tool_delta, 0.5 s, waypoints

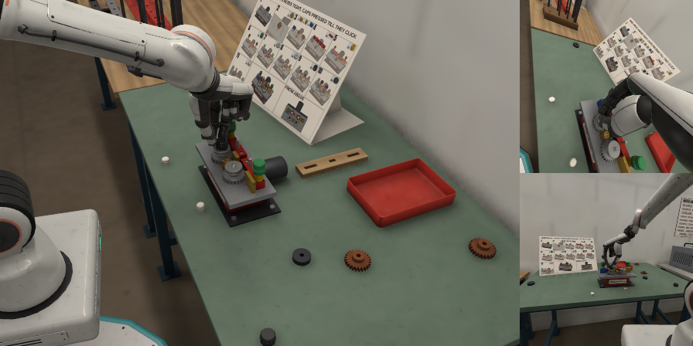R -97 625 889, -1 100 2, 36 -2 93, 5, tips 24 55 174, 33 77 176, 13 86 180, -14 61 80, -31 59 72. Base. Camera 755, 0 64 77, 100 0 0

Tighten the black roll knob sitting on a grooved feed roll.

R489500503501497546495t499505498i500498499m496490494r500500500l500500500 B501500499
